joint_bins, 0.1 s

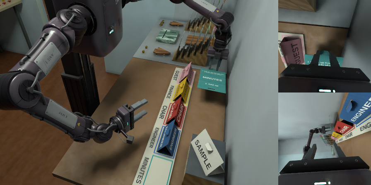R joints 59 84 -132 113 47 43 -34, 344 -205 160, 50 87 0, 0 0 -100, 56. L joints 89 33 -117 52 -65 21 24, 609 314 84, 1 -10 -99, 100 0 1, 31. Torso joints 777. Base. Camera 524 -790 783, -24 71 -66, 94 33 0

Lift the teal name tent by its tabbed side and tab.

128 128 128 128 128 128 128 130 132 129 129 130 123 128 128 0 128 128 128 128
